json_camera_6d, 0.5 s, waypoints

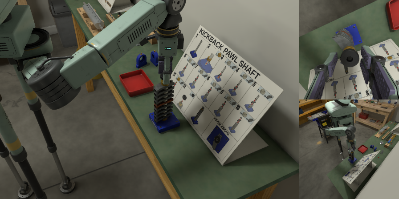R 51 -82 895, 1 74 67, -2 -67 74, 44. Base. Camera 761, 0 -74 -67
{"arm": {"position": [0.051, -0.082, 0.895], "rotation": [-1.000, 0.020, -0.013, -0.024, -0.674, 0.739], "gripper": 0.044}, "base": [0.000, 0.000, 0.000]}

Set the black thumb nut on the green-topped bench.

{"arm": {"position": [0.051, -0.082, 0.895], "rotation": [-0.885, -0.314, 0.345, 0.467, -0.596, 0.654], "gripper": 0.044}, "base": [0.000, 0.000, 0.000]}
